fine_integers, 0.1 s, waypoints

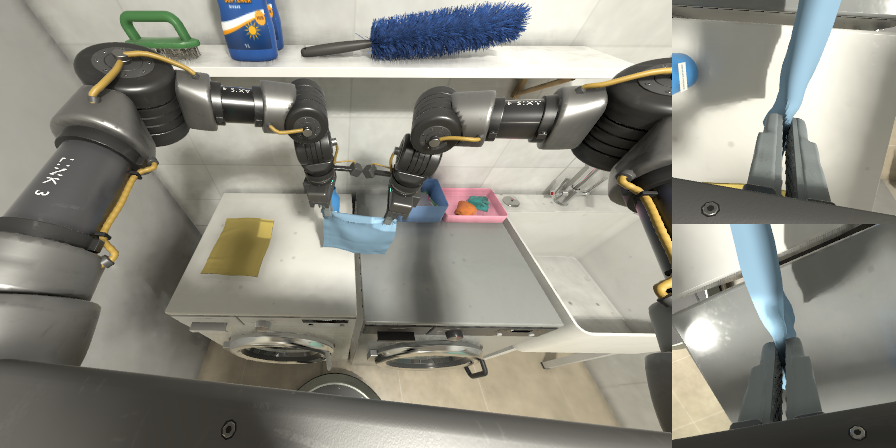R 542 -99 550, 8 10 -99, 99 -9 7, 5. L 558 66 549, 6 -11 -99, -99 9 -7, 5. Base. Head 5 50. Camera 127 6 1006, 64 6 -77, 9 -100 0
54206,-9948,54960,-22936,-21110,-1936,525,55798,6599,54945,20895,-22944,1892,507,0,0,0,889,8713

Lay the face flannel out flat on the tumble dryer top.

54186,-9902,54991,-23084,-20932,-1993,512,55792,6639,54992,20995,-22883,1922,577,-1,0,-1108,829,8728
